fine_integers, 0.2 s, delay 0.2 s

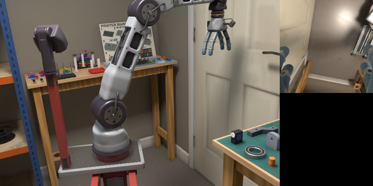R 510 -532 1037, 0 -1 -100, -57 82 -1, 126, tips 19 -73 147, 18 73 146, -18 73 147, -18 -73 147. Base. Camera -733 -61 1272, 95 -7 -32, -9 -99 -6
51049,-53167,103734,-9358,29989,-107,12610,1866,-7333,14677,1842,7316,14648,-1842,7302,14691,-1842,-7311,14677,0,0,0

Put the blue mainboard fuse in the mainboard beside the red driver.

50977,-53154,99862,-9357,29991,-93,12610,1863,-7236,14683,1842,7313,14622,-1842,7297,14651,-1842,-7292,14636,13,5,0
